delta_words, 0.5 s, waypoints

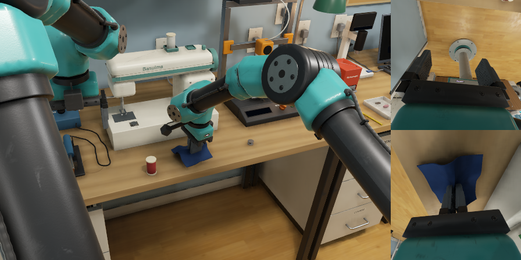R 20 673 905, -6 99 10, -56 -12 82, 5. L -229 416 634, 0 100 0, 96 0 29, 94. Camera 699, 2 56 83, 100 -3 0

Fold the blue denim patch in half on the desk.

R right 5 up 26 away 4 tipaway 15 cw 8 tipleft 7 close 5 L right 0
